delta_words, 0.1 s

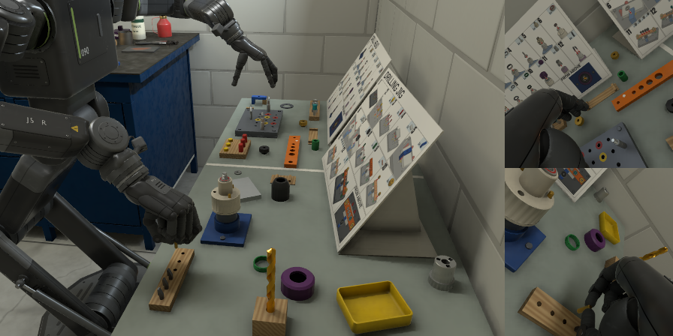R -139 471 605, 5 98 -20, 98 -8 -16, 0, tips 18 37 106, 19 53 107, 6 45 65, -10 41 58, -21 41 52. L 1 361 1261, 0 100 0, -99 0 13, 96, tips 15 12 123, 21 -106 124, 4 -106 125, -13 -107 122, -28 -104 102. Base. Camera 1334, 0 46 89, 100 1 0

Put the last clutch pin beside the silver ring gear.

R right 8 up 25 away 24 cw 18 tipright 1t501503499i500497499r500500500l500500500 L right 0 tipaway 0 B500500500
